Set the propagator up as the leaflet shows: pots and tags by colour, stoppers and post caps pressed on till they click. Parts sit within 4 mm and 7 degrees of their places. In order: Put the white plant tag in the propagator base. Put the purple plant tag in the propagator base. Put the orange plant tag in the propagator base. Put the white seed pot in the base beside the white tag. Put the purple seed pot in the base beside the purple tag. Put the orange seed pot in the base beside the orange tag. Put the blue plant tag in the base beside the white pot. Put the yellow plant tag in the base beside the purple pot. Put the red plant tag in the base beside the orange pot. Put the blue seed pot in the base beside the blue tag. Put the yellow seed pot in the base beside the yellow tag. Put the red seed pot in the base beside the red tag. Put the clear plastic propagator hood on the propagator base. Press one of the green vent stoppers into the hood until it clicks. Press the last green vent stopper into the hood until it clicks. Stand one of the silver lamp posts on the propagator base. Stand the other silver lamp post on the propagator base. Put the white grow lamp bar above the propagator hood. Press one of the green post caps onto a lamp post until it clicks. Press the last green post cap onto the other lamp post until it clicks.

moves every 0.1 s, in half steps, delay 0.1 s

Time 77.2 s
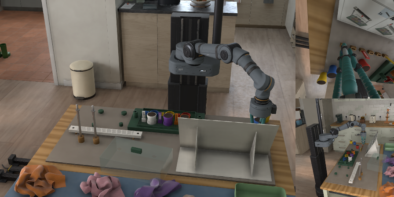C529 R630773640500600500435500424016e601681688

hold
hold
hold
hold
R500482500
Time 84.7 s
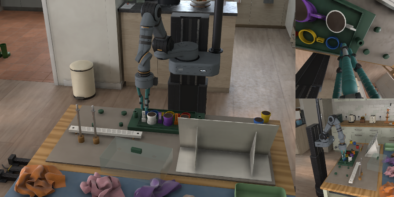C529 R493767708500600500436500423018e504640732

R500484500
R502464499500500500506
R512446492
R528438483
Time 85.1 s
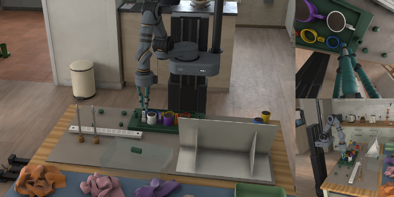C529 R493763708500600500436500423019e506638735

R552450464
R574470449
R586488442
R588496438502500499500
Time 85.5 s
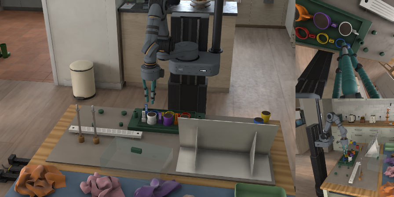C529 R504752701500600499436499424024e515633738

R588500438
R588500438
R589500440
R591500439
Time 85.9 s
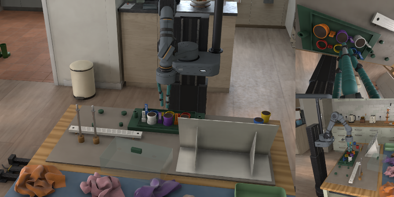C529 R523752688499600501435500424024e526635727

R589500440
R587500441
R587500439
R588500438
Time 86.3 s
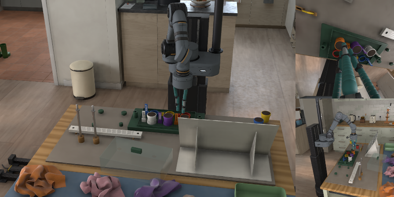C529 R543752674499600501435500424024e538638717

R589500440
R587502441
R584506442
R575512448
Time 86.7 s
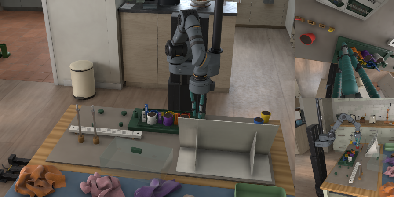C529 R563752661500600501435500424024e551644706

R553524463
R528532479
R511528491
R501520497
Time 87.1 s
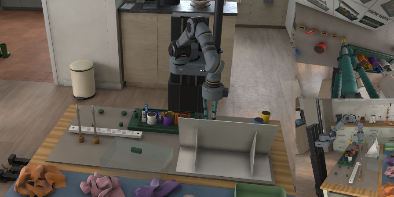C529 R575757652499600501435500424024e560650698

R500514500
R500508500
R498504501
hold
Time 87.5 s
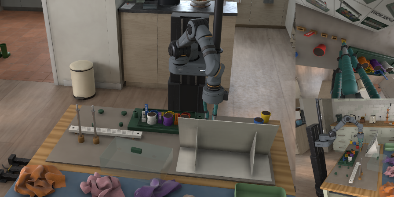C529 R575760652500600500435500424024e561652697

hold
hold
R497504497
R494510496
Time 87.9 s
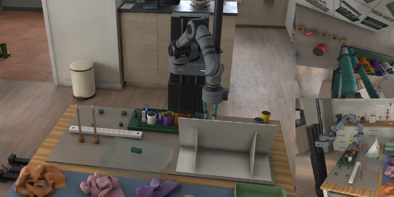C529 R575761652500600500436500424024e561652697

R494526496
R497540497
R500542500
R501536502
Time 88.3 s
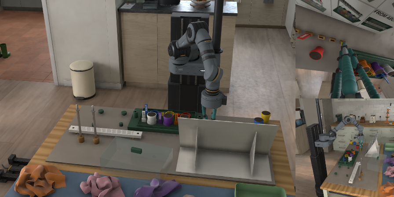C529 R574767651500600500435500424024e561655695

R500526500
R500516500
R500510500
R500506500
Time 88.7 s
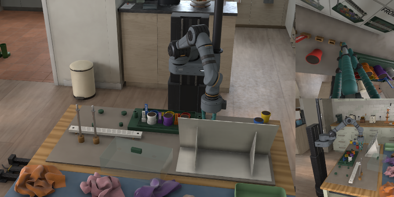C529 R574772652500600500435500424024e561658693

hold
hold
R500500500500500500482
hold
hold
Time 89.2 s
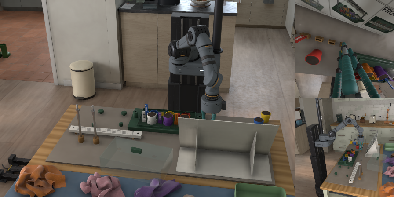C529 R574773652500600500435500424023e561659692

hold
hold
hold
hold
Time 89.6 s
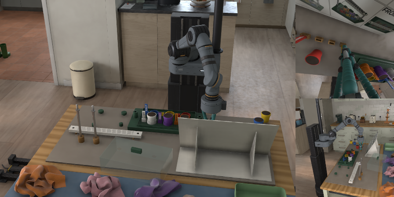C529 R574773651500600500435500424006e561659692

hold
R500486500
R501468502
R497446503
R493432508
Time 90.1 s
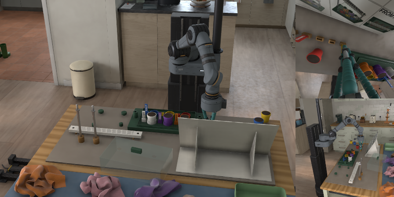C529 R574770651500600500436500424006e561657694

R481430517
R470436527
R456446539
R443458550
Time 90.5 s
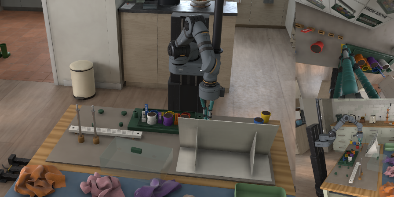C529 R570755655500600499436500424006e557647702

R435472556
R429482563
R427490566
R427496566
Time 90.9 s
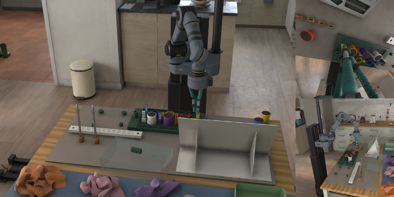C529 R557748667500600499435499424006e546638714

R427500566
R426502564
R426502564
R427502566
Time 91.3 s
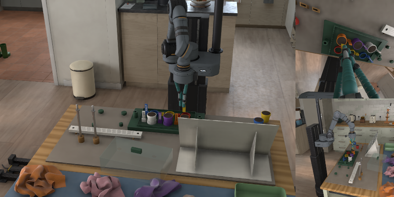C529 R540747682500600499436500424006e536634725

R427506566
R428514563
R434526558e459502530
R443534550
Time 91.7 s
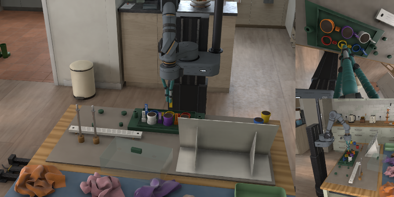C529 R524749696500600500436500423006e526631736

R463540534
R481542517
R494534505
R498522501e492512488
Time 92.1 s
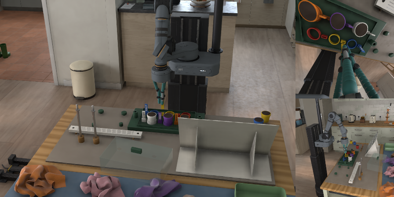C529 R515758704500600500436500423006e520634735

R498512501
R498504501
hold
R502500499
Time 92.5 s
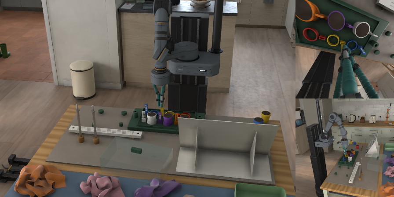C529 R515761704500600500436500424006e519636733

hold
hold
hold
R500504500
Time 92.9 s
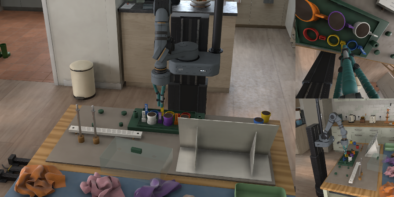C529 R515761704500600500436500424006e519636733

hold
R500504500
hold
R500504500
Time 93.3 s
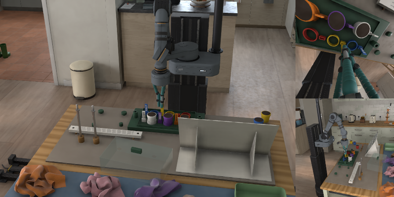C529 R515762704500600500436500424006e519636732

R500504500
R500504500
R500504500
R500504500
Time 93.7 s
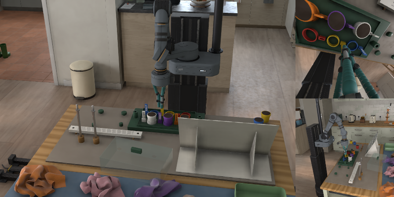C529 R515762704500600500436500424006e519636732

R500504500
R500506500
R500510500
R500510500
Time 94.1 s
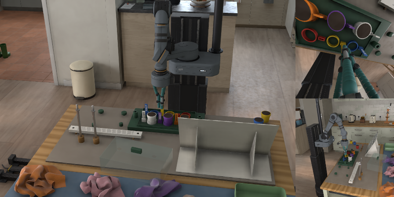C529 R515764704500600500436500424006e519637731

R500510500
R500512500
R500512500e497510497
R500510500
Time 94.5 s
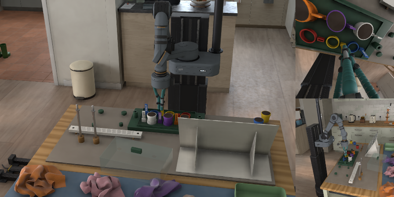C529 R515766704500600500436500424006e518638728

hold
R500500500
hold
hold
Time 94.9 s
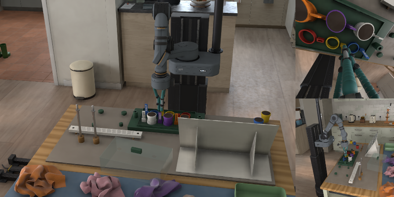C529 R515767704500600500436500424006e518639728

hold
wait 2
R500500500500500500512
hold
hold
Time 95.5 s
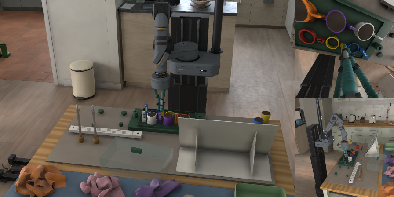C529 R515767704500600500436500424007e518639728

hold
hold
hold
R500482500
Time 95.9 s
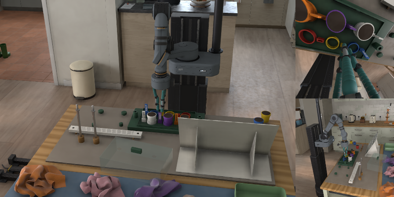C529 R515767704500600500436500424018e518639728

R502464499500500500506
R513448494
R528440485
R553450467
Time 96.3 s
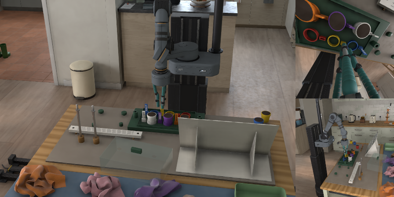C529 R516760704500600500436500424022e519636734

R575470453
R588486443
R592496441
R591500444
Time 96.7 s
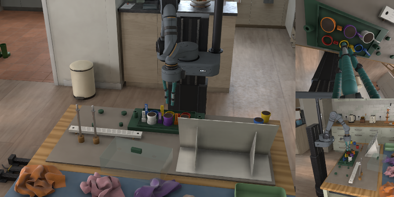C529 R531752694500600500435500424024e528633733

R592500445
R592500445
R591500444
R590500442
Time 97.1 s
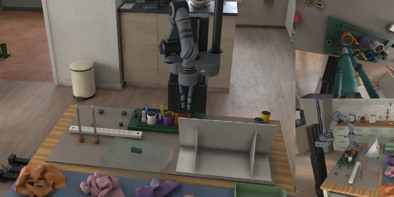C529 R551752682499600501435500424024e541637722

R591500444
R591500444
R591500444
R591500444
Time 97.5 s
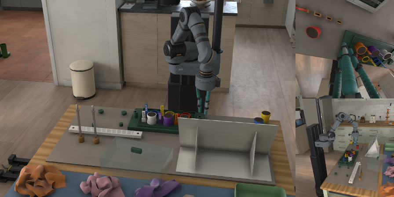C529 R571752669500600501435500424024e554642712

R591500444
R591500444
R589502444
R585506446
